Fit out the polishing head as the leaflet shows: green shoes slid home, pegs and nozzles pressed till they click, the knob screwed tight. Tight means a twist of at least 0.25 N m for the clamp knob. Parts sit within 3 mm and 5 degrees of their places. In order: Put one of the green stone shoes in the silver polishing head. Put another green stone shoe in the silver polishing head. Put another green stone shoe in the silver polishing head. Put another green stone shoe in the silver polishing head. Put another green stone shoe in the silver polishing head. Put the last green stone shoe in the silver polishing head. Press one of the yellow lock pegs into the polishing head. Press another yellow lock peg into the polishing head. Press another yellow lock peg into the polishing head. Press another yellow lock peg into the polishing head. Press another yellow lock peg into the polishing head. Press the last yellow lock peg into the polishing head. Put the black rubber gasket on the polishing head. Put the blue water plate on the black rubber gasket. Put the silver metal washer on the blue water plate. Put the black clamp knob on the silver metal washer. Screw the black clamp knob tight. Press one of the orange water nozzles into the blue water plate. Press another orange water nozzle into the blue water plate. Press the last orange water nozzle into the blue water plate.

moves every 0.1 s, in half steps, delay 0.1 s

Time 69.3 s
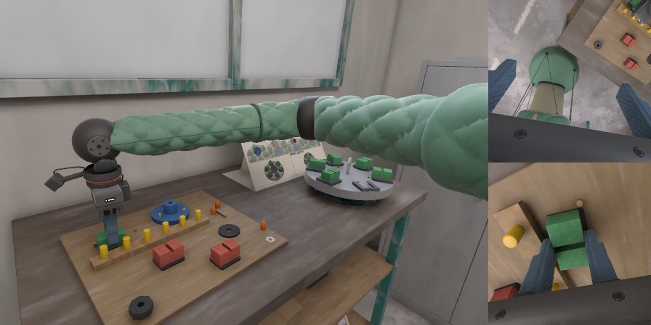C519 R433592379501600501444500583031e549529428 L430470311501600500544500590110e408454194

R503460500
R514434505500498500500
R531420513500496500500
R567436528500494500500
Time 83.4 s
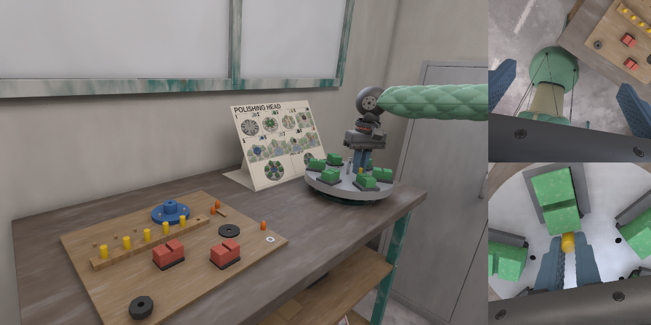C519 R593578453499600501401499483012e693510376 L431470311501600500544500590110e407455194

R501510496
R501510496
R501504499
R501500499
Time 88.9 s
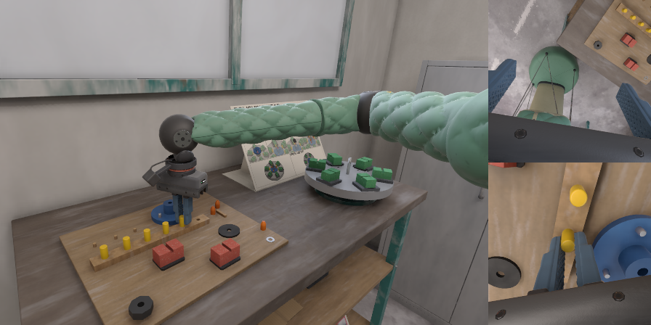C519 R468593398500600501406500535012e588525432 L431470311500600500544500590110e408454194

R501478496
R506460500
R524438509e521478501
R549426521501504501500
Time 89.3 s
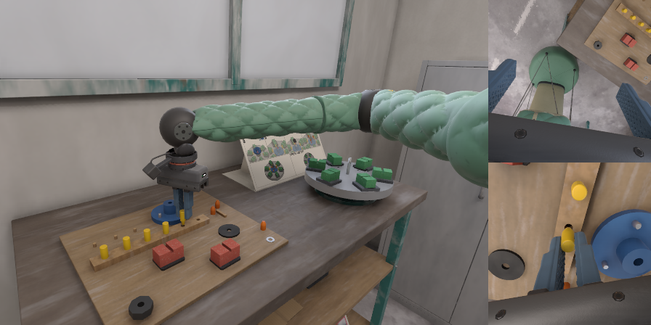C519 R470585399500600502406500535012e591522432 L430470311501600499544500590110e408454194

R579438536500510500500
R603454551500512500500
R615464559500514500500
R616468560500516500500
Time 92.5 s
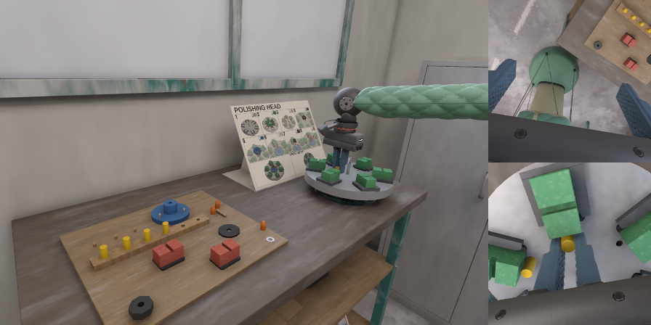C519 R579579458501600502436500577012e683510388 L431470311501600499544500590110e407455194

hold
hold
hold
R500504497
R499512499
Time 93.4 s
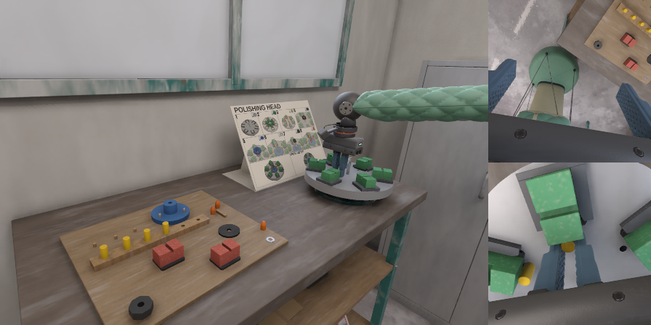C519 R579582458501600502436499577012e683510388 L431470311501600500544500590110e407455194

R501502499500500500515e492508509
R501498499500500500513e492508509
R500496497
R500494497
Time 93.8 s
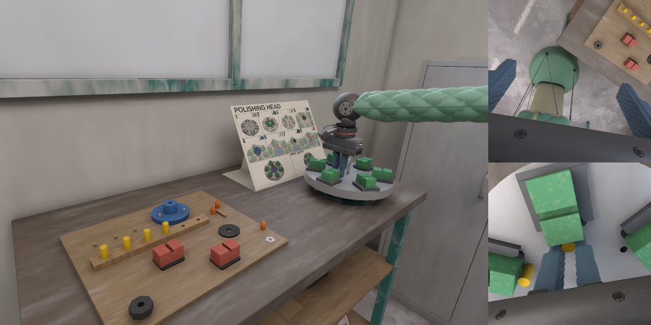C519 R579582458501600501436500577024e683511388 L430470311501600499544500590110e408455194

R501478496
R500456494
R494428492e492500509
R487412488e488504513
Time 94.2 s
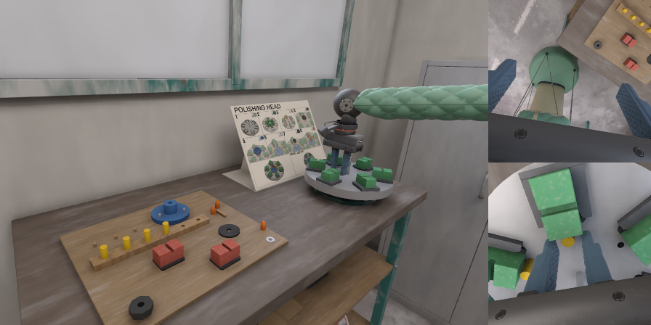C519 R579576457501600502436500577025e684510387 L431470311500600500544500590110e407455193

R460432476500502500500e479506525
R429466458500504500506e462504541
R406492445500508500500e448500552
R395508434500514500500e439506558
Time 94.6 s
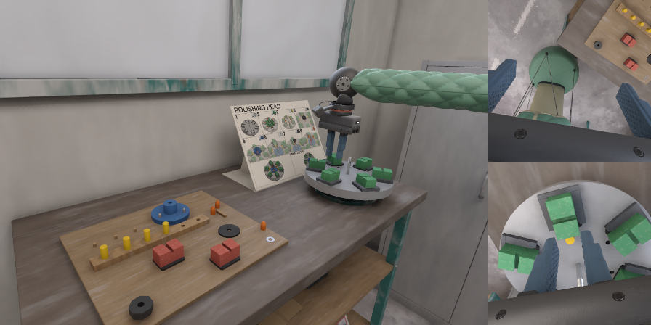C519 R567565451501600502438499578025e678511394 L431470311500600500544500590110e407455194

R392508431499516501500e431504561
R392508431499516501497e425508564
R389506431500516500500
R388504430500516500500
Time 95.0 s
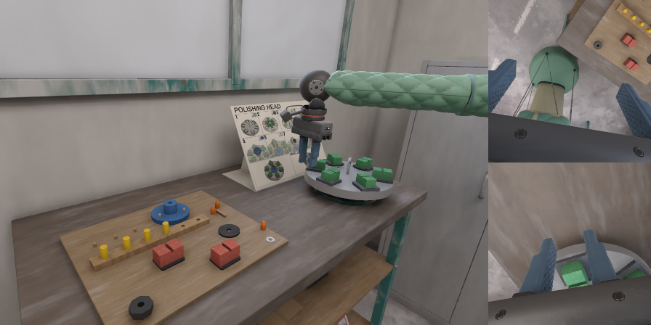C519 R543567437501600501448499585028e663512406 L430470311501600499544500590110e407454194

R388510427500516500500
R389508428499516501500
R388510430499516501500
R386512431500516500500
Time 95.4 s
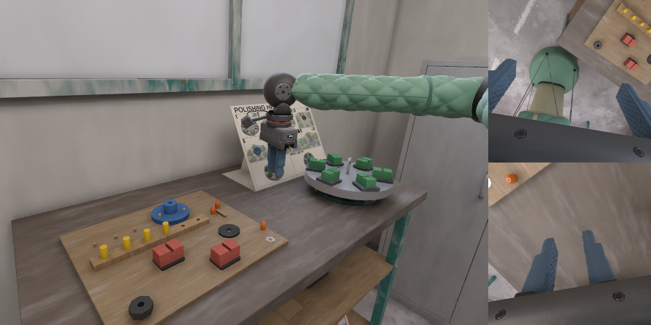C519 R518570421502600501459500591028e641514420 L430470311501600499544500590110e407454194

R388512432501516501500
R385512433500516503500
R385510430499516501500e358516539
R388508430500516500500e355510531
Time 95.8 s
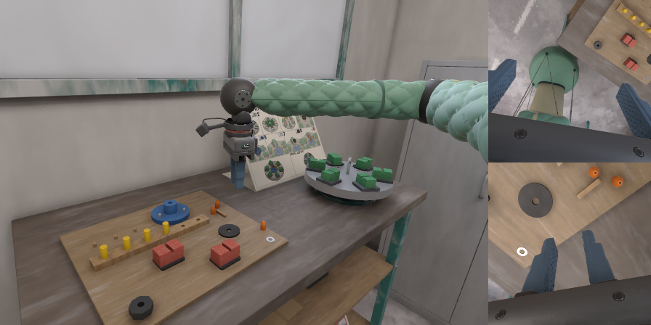C519 R493574407502600501471500596028e613518429 L430470311500600499544500590110e408454194

R392506431501514501500
R396512429501514501500
R412524442500510500500
R431536457499504501500
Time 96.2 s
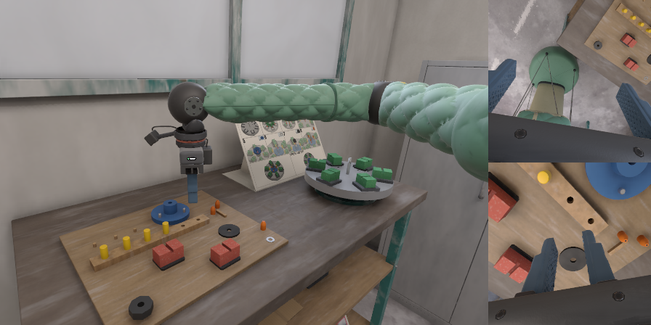C519 R469577392502600501482499598028e585521433 L430470311501600500544500590110e408454194

R461540477
R486538489
R498520496501502501500
hold
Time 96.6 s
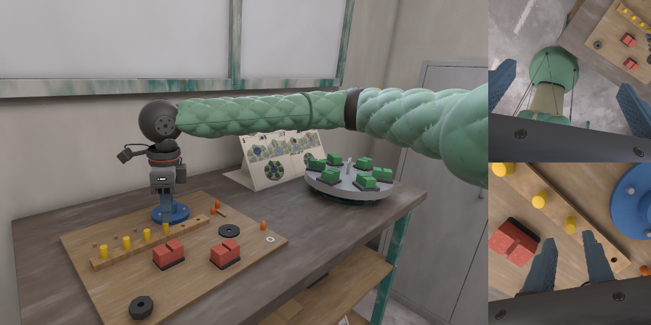C519 R461586388502600501483500599028e578524432 L431470311500600499544500590110e408454194

hold
hold
R497510500e487504499
R499524501e487506499
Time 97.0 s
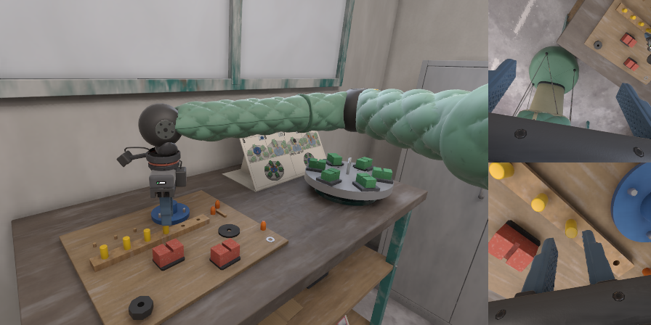C519 R461586387502600501483499599028e578524432 L430470311501600500544500590110e408454194

R500528500
R500524500500500500478
R501514499
hold
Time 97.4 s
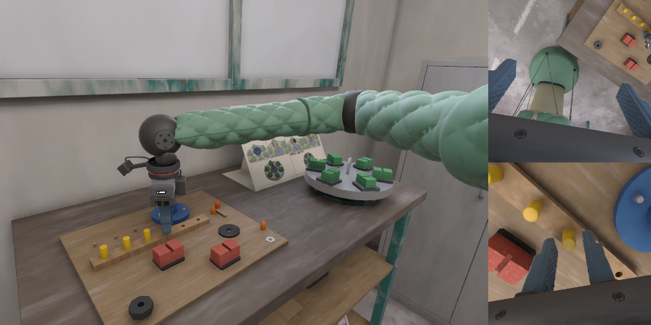C519 R461592388502600501484500599028e578526432 L431470311501600499544500590110e408454194

hold
hold
hold
hold
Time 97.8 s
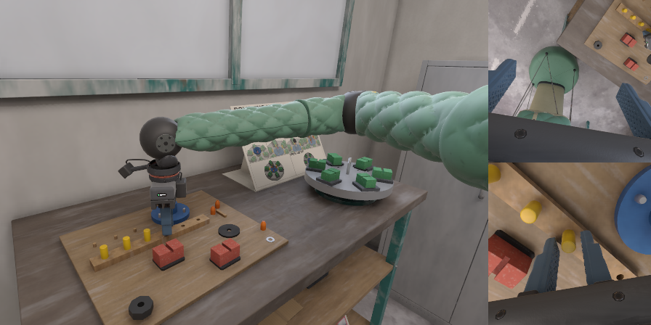C519 R461593388502600501483499599013e578526432 L431470311501600500544500590110e408454194

hold
R500494497
R501480499
R504462501
R516442509
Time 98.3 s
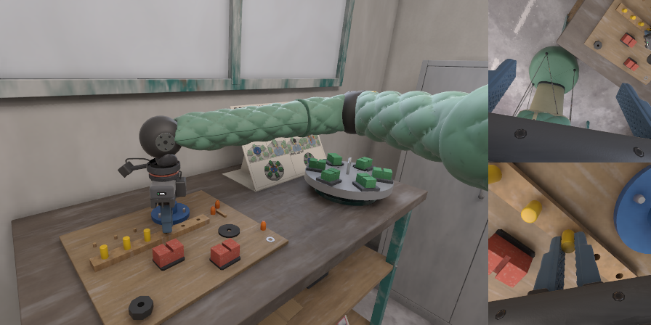C519 R461590388502600501483499599012e579525432 L430470311501600499544500590110e408454194

R535430522
R562438542500504500500
R584454560500510500500e589478496
R599468567500512500500
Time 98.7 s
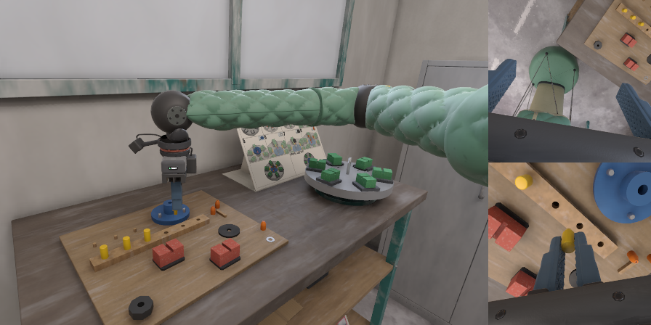C519 R471577396501600501486499599012e595519432 L431470311501600500544500590110e408454194

R601476565500514500500
R598478565500514497500
R595476565500514497500
R595478568500514500500
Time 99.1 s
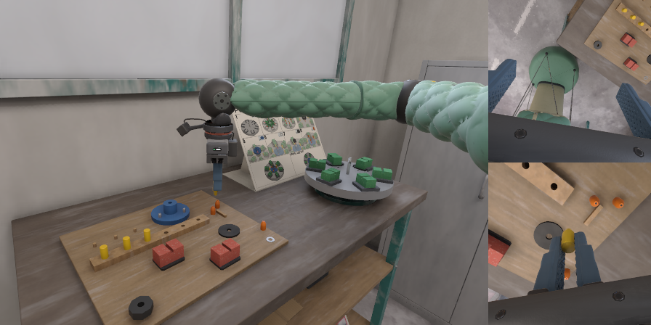C519 R493572411502600500496500600012e620516427 L431470311500600500544500590110e408454193

R600478569500514500500
R600474569501514499500
R597474567501514499500
R598476565500514500500e577496465
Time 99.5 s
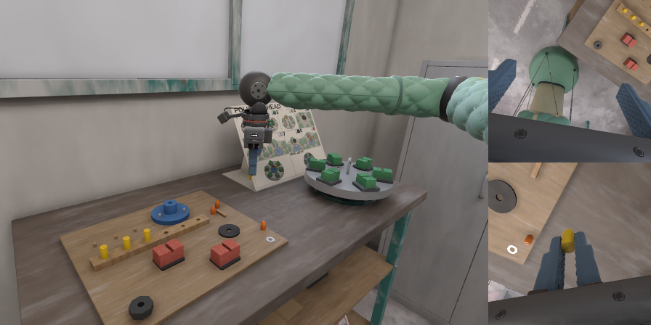C519 R515568427502600500507500600012e643513419 L431470311500600500544500590110e407454193

R599476567500514500500e572502461
R601474568501514499500e567500461
R595474565501514499500e556496464
R597476567501516499500e553498465
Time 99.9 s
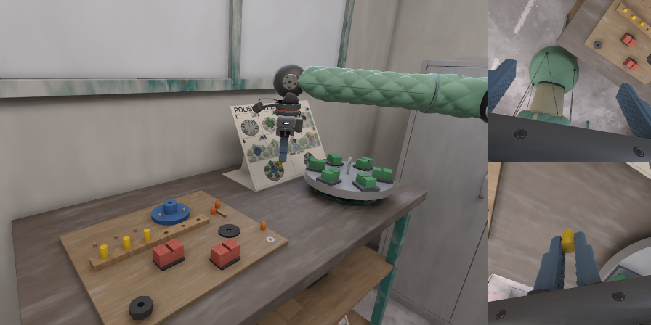C519 R536563442502600500518500598012e660513409 L431470311501600500544500590110e407454193

R598476565500514500500
R601474568500514500500
R604476571501514499500
R598482565501512499500e529498475
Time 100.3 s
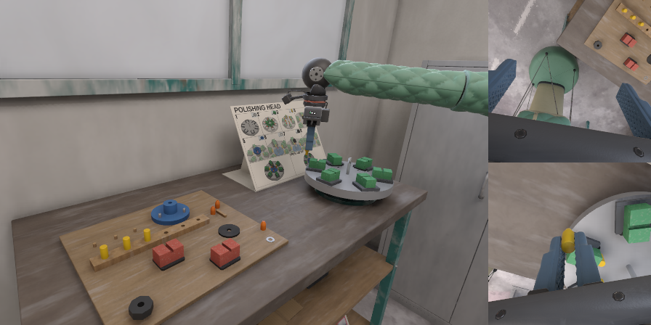C519 R558558458501600499529500596012e672512399 L431470311501600500544500590110e407455193

R589492560501510499500e521502481
R566516543e515502487
R545542528e505498494
R524562512e500496500
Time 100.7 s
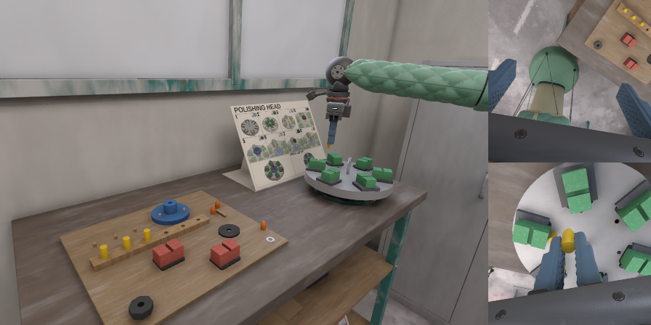C519 R576560470502600499534500594012e677511394 L431469311500600500544500590110e408455193

R510574501e496502504
R501560496501502501500e493502507
R501540496
R501516496
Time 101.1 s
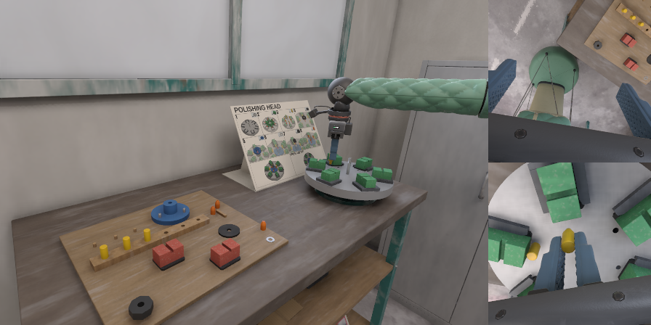C519 R578575471502600500535500594012e678512394 L430470311501600500544500590110e407455193

hold
hold
hold
R494498503
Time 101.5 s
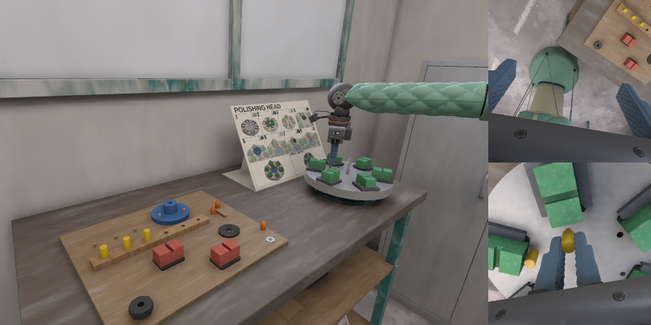C519 R578576470502600500535499594012e678512394 L431470311501600500544500590110e407455193

R490502507
R492508506
R499510501
R501508499
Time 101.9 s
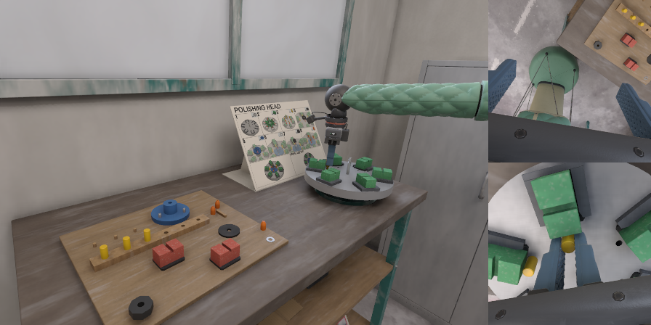C519 R576579472502600500535500594012e676512395 L430470311501600499544500590110e407455193

R501506499
R500504497
hold
hold
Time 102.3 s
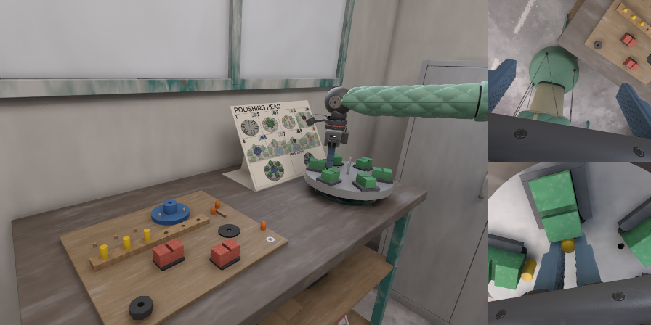C519 R576580472502600500535500594012e676512396 L431470311500600500544500590110e407455193

hold
R501504499
R501512499
R501516499
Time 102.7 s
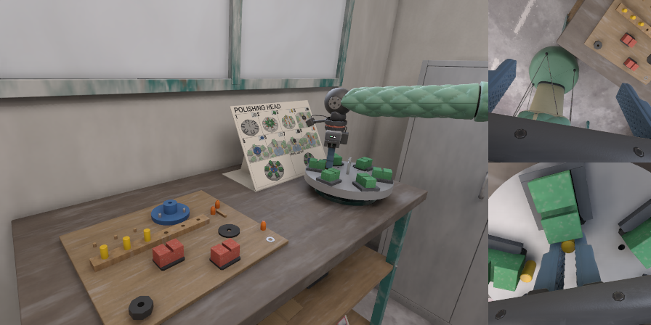C519 R576581472502600499535500594012e676512396 L431470311501600500544500590110e407455194

R501516499
R501514499
hold
hold
R501502499500500500515
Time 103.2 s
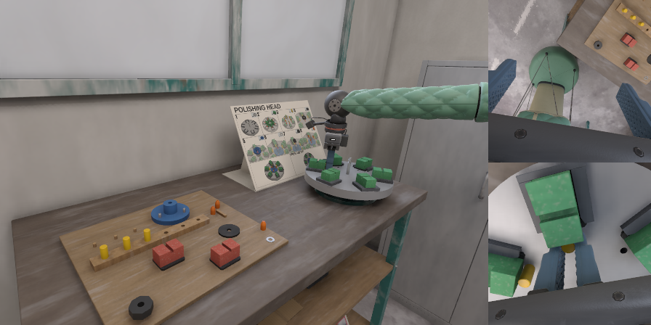C519 R576582472502600500535500594012e676511396 L431470311501600500544500590110e407455194

R501496499500500500513
R501494499
R501488496
R503474494
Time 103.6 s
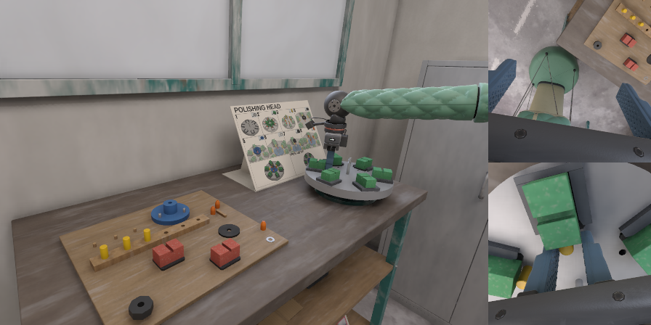C519 R576582472502600500535500594025e676511396 L431470311501600499544500590110e407455194

R503458494e496506504
R497438494e493508507
R487424490e488502513 Le499500513
R465440473e479500519
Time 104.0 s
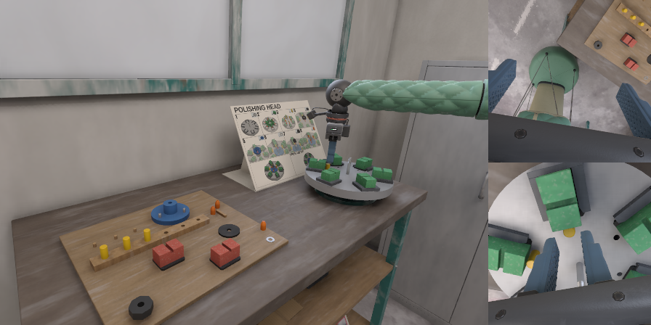C519 R575570471501600500535500594025e676512395 L431470311500600500544500590110e407454193

R442468454500500500506
R420486439
R409498430
R402506426e446506545
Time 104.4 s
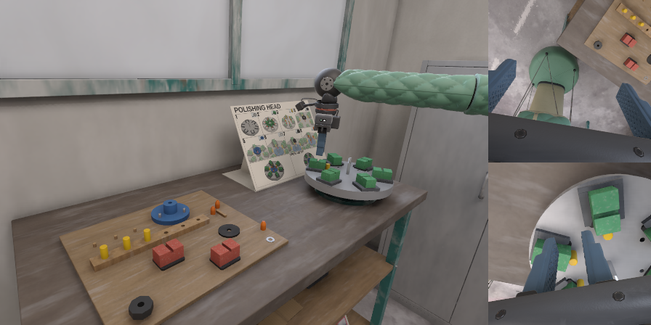C519 R558566459502600500535499594031e670512401 L430470311501600499544500590110e407454193

R406506430500500500497e443510545
R400504425e433508550
R400502425
R397504419500500500507
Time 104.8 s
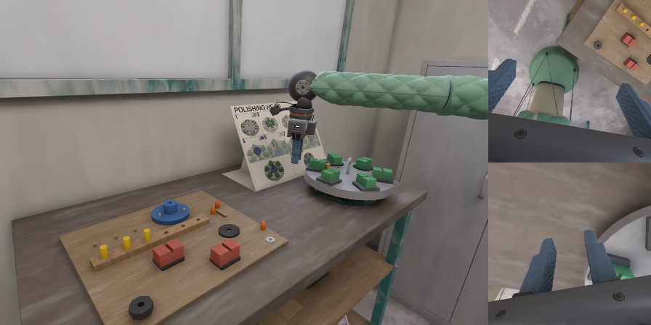C519 R536568443502600500535499594028e658513410 L431470311500600499544500590110e408454193

R403504419
R402506421
R402508424
R403508425
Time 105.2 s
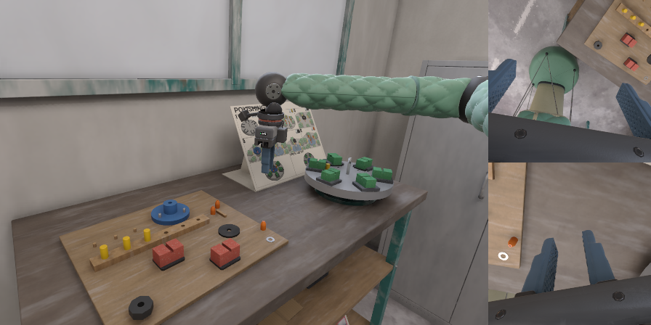C519 R514570427502600500535499594028e640514420 L430470311501600500544500590110e408454193

R400508422
R402506424e387510541
R400504425e382508537
R399506426e376506532
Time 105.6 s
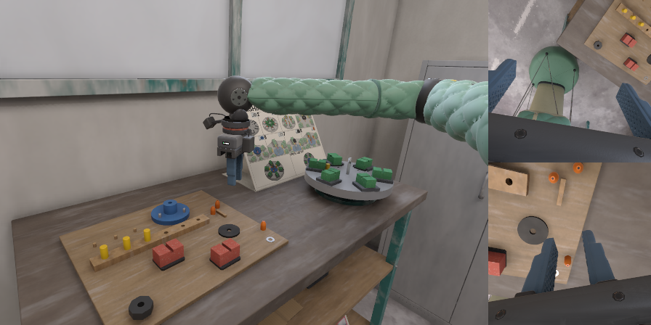C519 R492572410502600500535499594028e616516429 L430470311500600500544500590110e408454193

R396508427e369512525
R397504425
R404506423
R403506422
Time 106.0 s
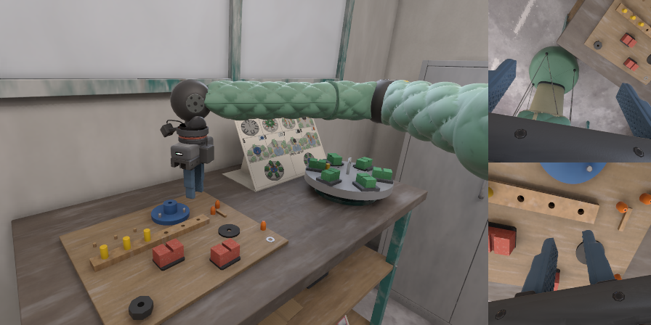C519 R469575394502600500535499594028e589519433 L430470311501600499544500590110e408454193

R406512428e377514499
R420528439e391516493
R442540456e418520491
R470540474
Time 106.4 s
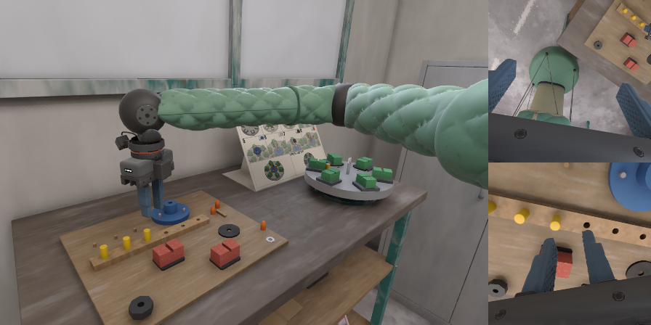C519 R452581381503600500535499594028e567522432 L430470311501600500544500590110e408454194

R490532488
R500514497
hold
R501496496
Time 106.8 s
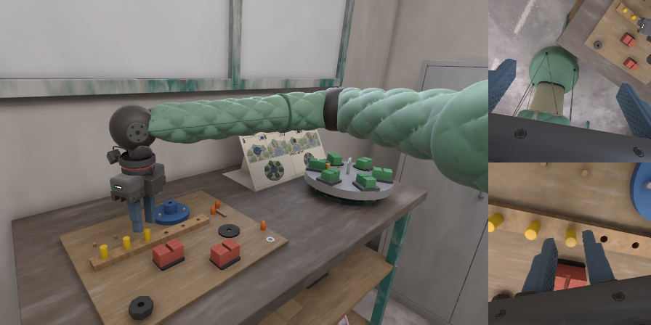C519 R450586380502600500535499594028e565524431 L431470311500600499544500590110e408454194

hold
hold
hold
hold
R504496498
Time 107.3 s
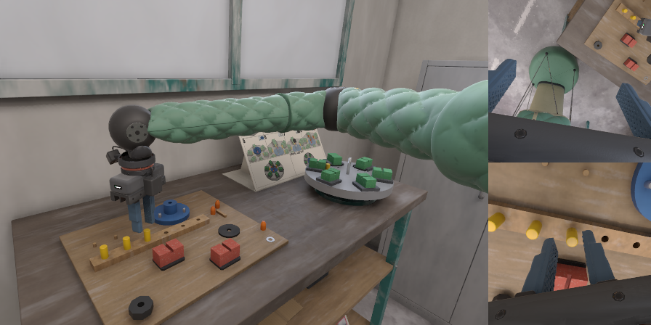C519 R450586380502600500535499594028e565524431 L430470311501600500544500590110e408454194

hold
hold
hold
R499510499
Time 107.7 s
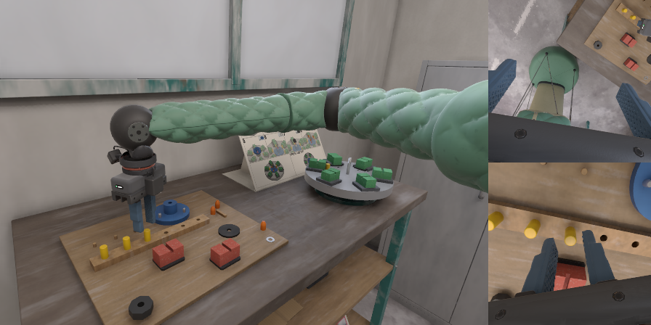C519 R450586380502600500535499594028e565524431 L431470311500600500544500590110e408454194

R499522499
R501526499
R501522499500500500478
R501512499
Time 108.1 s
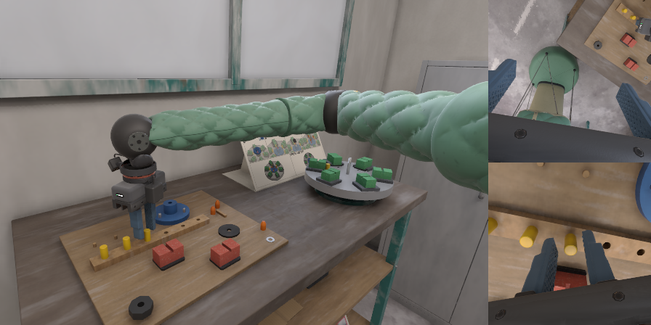C519 R450591380502600500535499594028e565526431 L430470311501600499544500590110e408454194

hold
hold
hold
R503482497
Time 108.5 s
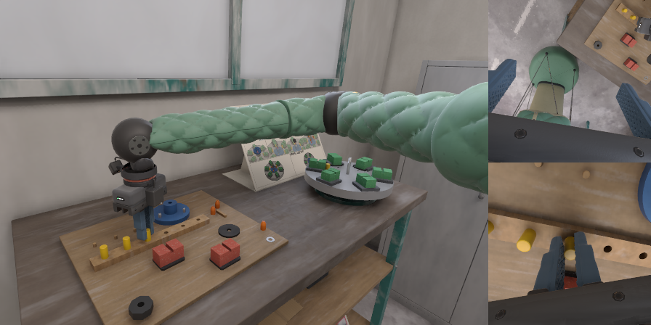C519 R450592380502600500535499594012e565526431 L431470311500600500544500590110e408454194

R504462498
R519440507
R539428517e536472506
R570442531e572476508
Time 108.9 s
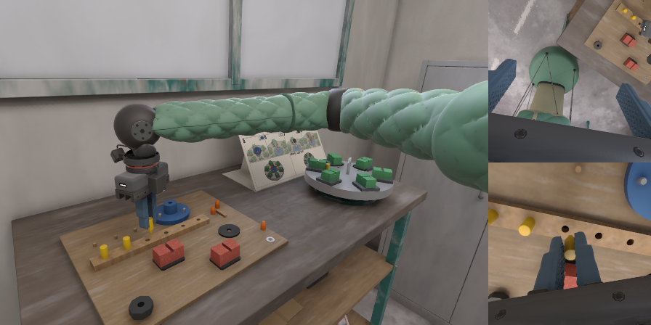C519 R454581382502600500535499594012e570522432 L430470311501600500544500590110e408454194

R595464545e599486506
R609476554e615486501
R609476556
R606476556
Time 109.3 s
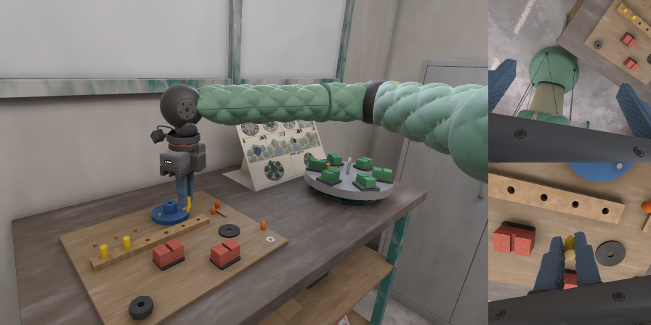C519 R477575394501600500535500594012e597518432 L431470311500600499544500590110e408454194

R606478556
R606478556
R603478557
R609480559500500500500
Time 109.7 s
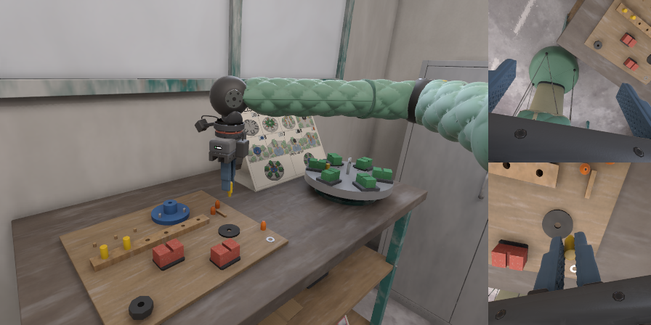C519 R500571407502600500535500594012e625516426 L431470311501600500544500590110e408454193

R610482555
R613482555
R615484556
R609482554e589496449
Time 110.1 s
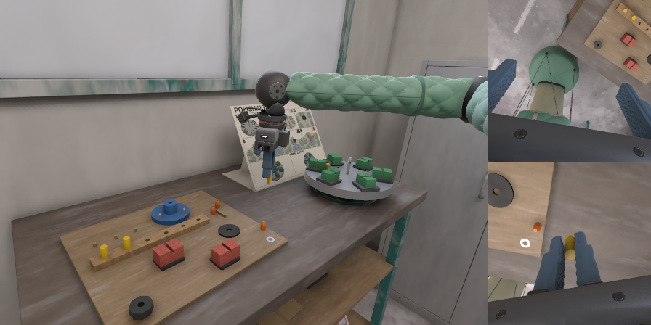C519 R525568420501600500535500594012e651513414 L431470311500600500544500590110e408454193

R606478551e583502447
R608478552
R609480554
R610480555
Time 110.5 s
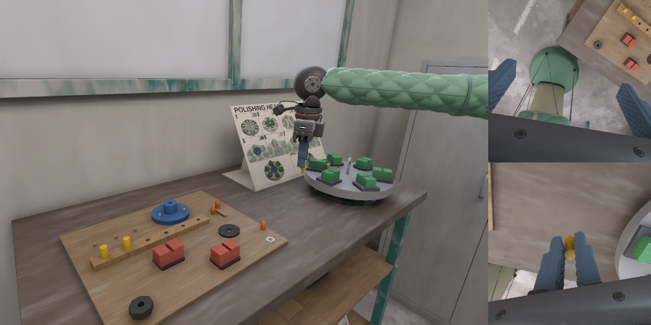C519 R549564433501600499535500594012e671512400 L431470311501600500544500590110e407454193

R608480555e554500449
R608476558e550500451
R605474555e543498455
R609474556e538496456
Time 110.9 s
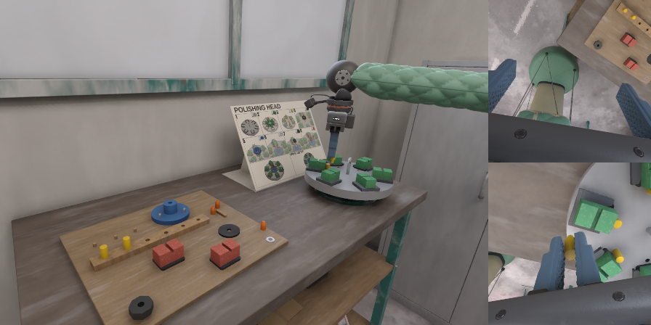C519 R573559446501600499535500594012e685512387 L431470311501600500544500590110e407454194

R605480552e534500461
R605482552e527500465 Le499506513
R600490548e523498470
R580516537e516506480
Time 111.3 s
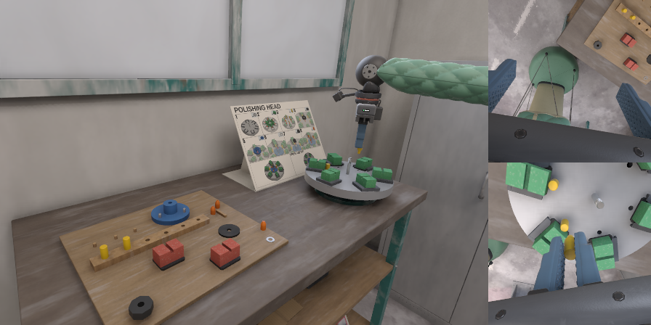C519 R596557457501600499535500594012e692512377 L431470311501600499544500590110e407455194

R554542524e508500488 Le499500513
R529568511e503502497
R510572501e497510503
R500554497e495502509
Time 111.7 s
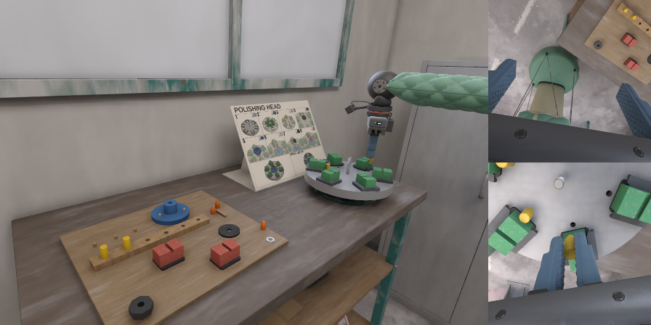C519 R604570461502600500535500594012e694513374 L431470311500600500544500590110e407455194

R500540497
R499516499
hold
hold
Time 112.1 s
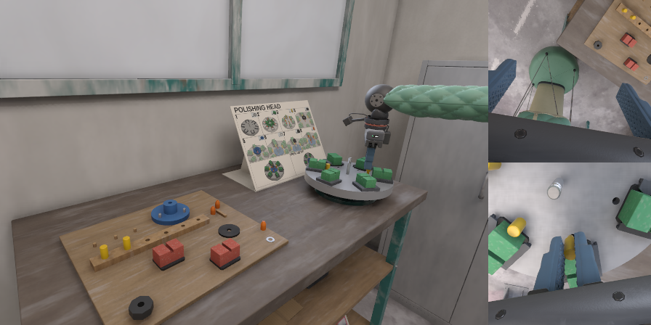C519 R604576461502600500535500594012e694513374 L431470311500600500544500590110e407455194

hold
hold
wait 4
R506500497
R511504497
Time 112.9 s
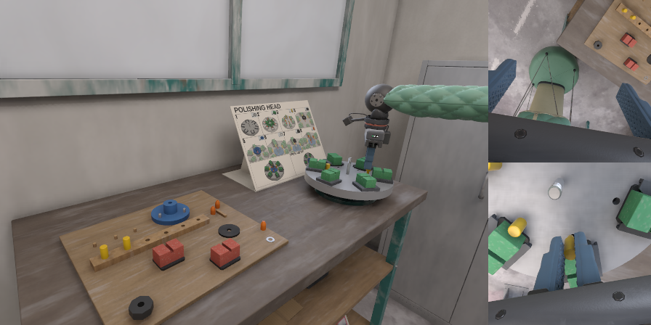C519 R604576461502600500535500594012e694513374 L431470311501600500544500590110e407455194

R510508498
R504510498
R501512499
R500510497
